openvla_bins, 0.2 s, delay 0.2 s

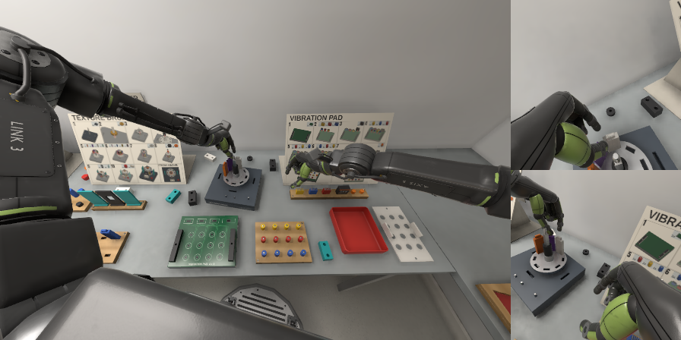R 120 27 577, -41 66 63, -18 -74 65, 28, tips 15 17 124, 15 77 125, 6 43 74, -10 40 66, -21 39 59. L -91 -68 684, 38 64 67, -10 75 -65, 7, tips 15 -31 125, 16 -62 125, 6 -43 74, -10 -40 66, -22 -39 60. Base. Camera 616, 0 -66 -75

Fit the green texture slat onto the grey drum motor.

128 128 128 128 128 128 74 128 128 128 128 128 128 128 128 128 128 128 128 128 128 128 108 137 118 126 142 144 18 128 128 128 128 128 128 128 128 128 128 128 128 128 128 128 128 128 128
